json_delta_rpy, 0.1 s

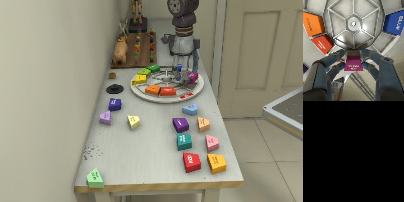R 735 72 60, -6 -2 -100, 45 -89 -1, 40, tips 19 -28 146, 18 28 147, -18 28 146, -18 -29 146. Base. Camera 14 685 550, 71 -45 -54, -56 -83 -5

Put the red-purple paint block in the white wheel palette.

{"arm": {"position": {"x": 0.2, "y": 0.0, "z": -4.1}}}
